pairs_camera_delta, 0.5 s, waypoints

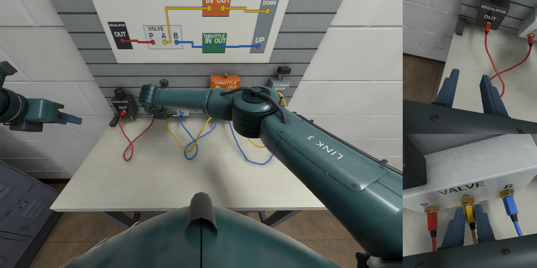R -152 -93 614, 1 8 100, 100 -1 -1, 17. L -395 -41 402, -2 11 99, 100 0 2, 34. Base. Head 0 45. Camera 455, 0 -71 -70

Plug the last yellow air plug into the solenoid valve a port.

R: position x=+0 y=+1 z=-12 rotation rx=+0.1 ry=+0.0 rz=+0.0 grip=+17 | L: position x=+0 y=+0 z=+0 | base forward=+0 left=+0 turn_left=+0.0
